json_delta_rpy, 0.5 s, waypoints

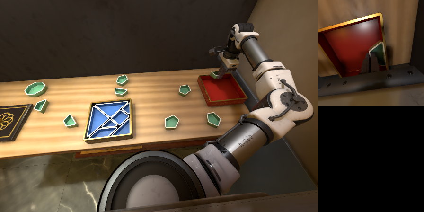R 750 -388 75, 0 0 -100, 100 2 0, 2. Base. Head -6 54. Camera 243 -8 547, 59 -6 -81, -10 -99 0

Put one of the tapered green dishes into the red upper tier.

{"arm": {"position": {"x": 0.0, "y": -0.9, "z": -11.4}, "grip": 0.00}}
